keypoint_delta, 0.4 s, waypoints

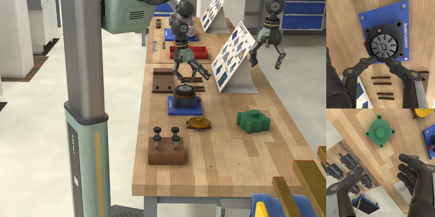R 420 548 1673, -4 100 -2, -90 -3 44, 75, tips 0 -47 145, 23 45 146, 0 45 147, -23 45 147. L 113 680 1834, 15 99 -6, -95 16 27, 16, tips 0 18 145, 23 -100 131, 0 -16 147, -23 -101 131. Base. Camera 806, 1 41 91, 100 -1 0

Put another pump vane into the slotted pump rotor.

R500500500495500502504500498t500500500i500501500m500500500r500501500 L482497550502500500483501482t500500500i500498499m500499500r500499499 B500500500
